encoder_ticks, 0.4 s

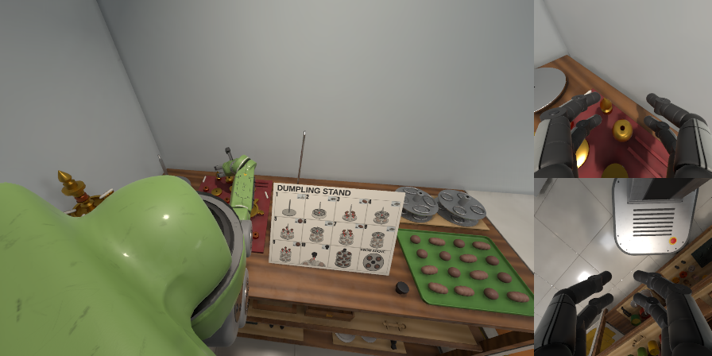R joints -10 -56 28 113 148 102 69, 192 -176 705, 0 0 -100, 0 100 0, 29, tips 18 -23 147, 18 23 146, -18 23 146, -18 -23 147. L joints 49 16 41 38 -19 -59 151, 443 792 902, 11 81 -57, 99 -13 0, 64, tips 18 40 147, 18 -40 146, -18 -40 146, -18 40 146. Torso joints 692. Base. Head 50 42. Camera 85 66 1545, 48 57 -67, 77 -64 0
1929,1406,2370,3333,3734,3213,2828,29,18,-23,147,18,23,146,-18,23,146,-18,-23,147,2610,2228,2520,2479,1828,1374,3761,64,18,40,147,18,-40,146,-18,-40,146,-18,40,146,692,0,0,2048,2616,2526

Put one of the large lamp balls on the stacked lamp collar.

1929,1406,2371,3333,3734,3213,2828,29,18,-23,147,18,23,146,-18,23,146,-18,-23,147,2609,2226,2512,2479,1820,1383,3766,57,19,35,147,18,-35,146,-18,-35,146,-18,35,146,692,0,0,2048,2616,2526
